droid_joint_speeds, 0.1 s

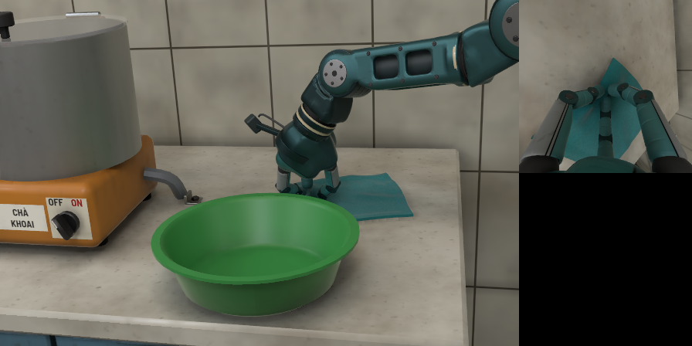R joints 22 31 48 13 -45 99, 582 -263 19, 12 -57 -81, -77 -57 29, 8, tips 0 -11 153, 12 7 153, -11 6 152. Torso joints 751. Camera 374 821 449, 24 -91 -34, -97 -23 -7

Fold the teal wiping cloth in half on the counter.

[0.00, 0.00, -0.01, 0.00, 0.00, 0.00, 1.00, 0.000, -0.026, -0.006, 0.000, 0.000, 0.000, 0.013, -0.001, -0.006, 0.000]
